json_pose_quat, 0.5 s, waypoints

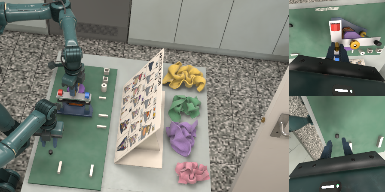R 391 -219 73, 0 0 -100, 100 1 0, 32. L 450 -1 144, 0 0 -100, 28 96 0, 15. Base. Camera 672 -1226 1543, 4 66 -75, 99 6 10
{"right": {"position": [0.391, -0.219, 0.073], "rotation": [0.002, 0.703, 0.711, 0.000], "gripper": 0.032}, "left": {"position": [0.450, -0.001, 0.144], "rotation": [0.000, -0.143, -0.990, 0.000], "gripper": 0.015}, "base": [0.000, 0.000, 0.000]}

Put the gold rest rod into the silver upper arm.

{"right": {"position": [0.391, -0.219, 0.072]}, "left": {"position": [0.450, 0.000, 0.143], "rotation": [0.000, -0.339, -0.941, 0.000], "gripper": 0.009}}
